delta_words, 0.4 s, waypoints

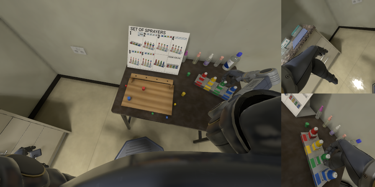R 564 638 426, 0 100 -1, -9 1 100, 18, tips 15 30 124, 24 63 125, 7 63 126, -10 40 66, -21 39 59. L -453 578 -13, 0 100 0, 79 0 -61, 96, tips 15 12 123, 21 -106 124, 4 -106 125, -13 -107 122, -28 -104 102. Base. Camera 743, 0 88 47, 100 0 0

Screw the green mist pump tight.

R right 0 cw 4 close 17t501517494i499494497m499492496r500500496l501500497 L left 1 tipaway 0 B500500500
